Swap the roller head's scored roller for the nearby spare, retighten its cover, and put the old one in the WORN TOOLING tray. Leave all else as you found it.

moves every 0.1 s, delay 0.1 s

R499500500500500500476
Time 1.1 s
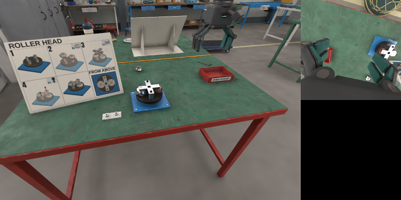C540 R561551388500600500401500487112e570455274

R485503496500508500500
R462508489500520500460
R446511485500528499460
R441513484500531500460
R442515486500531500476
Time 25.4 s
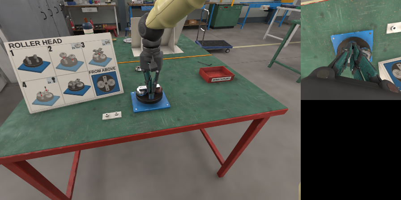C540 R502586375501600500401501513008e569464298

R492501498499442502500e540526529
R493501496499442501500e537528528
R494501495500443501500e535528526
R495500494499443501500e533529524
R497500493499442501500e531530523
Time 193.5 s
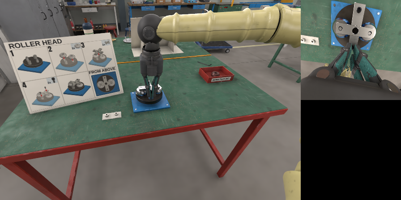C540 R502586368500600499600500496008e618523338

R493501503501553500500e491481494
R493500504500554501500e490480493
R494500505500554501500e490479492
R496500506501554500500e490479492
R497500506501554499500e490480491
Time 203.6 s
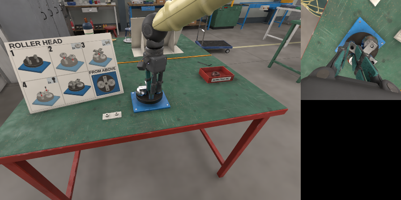C540 R505586374500600500438500578019e587473306

R492500503500442500500e525530527
R492500502500442500500e522530525
R494501500500443500500e519528523
R493500498500443500500e516527521
R493499497500443500500e514526519
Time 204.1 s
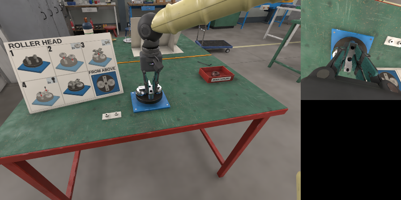C540 R501586375500600500402500480019e601489320

R493500496500443500500e512526518
R495500495500443500500e511525517
R496500494499443500500e511524515
R497500493499444500500e510523513
R499500493500445500500e511522511
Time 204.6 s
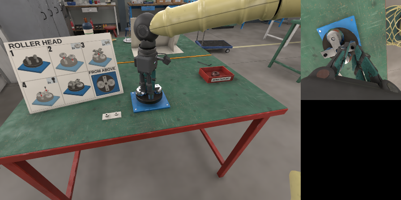C540 R498586372500600500471500404019e608502329

R500500493500444500500e511522511
R501501493500445500500e510521510
R502501494500446500500e510521508
R504500495500447500500e510520507
R505500495499448500500e510520507
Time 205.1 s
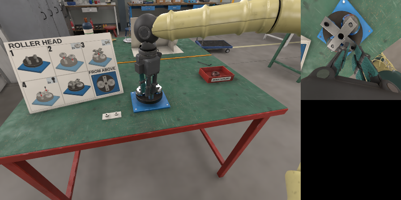C540 R499586369500600500568500427019e613514335

R505501496499448500500e509519506
R506501498500448500500e509519505
R507499499500449500500e509519505
R506500500500449500500e508518505
R505501502500449500500e507517505
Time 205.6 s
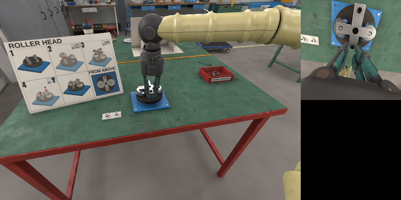C540 R503586367500600500599500517019e619525338

R505500503500449500500e506517505
R504500503500462500500e503513504
R501500501500482500500
R500500500
hold
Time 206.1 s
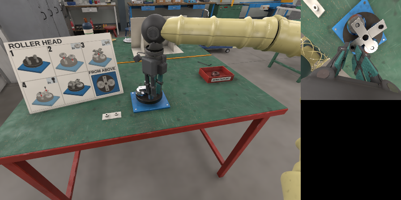C540 R504586369500600500568500573019e621532340

hold
R500500500500500500481
hold
hold
hold
R498500499500512499500
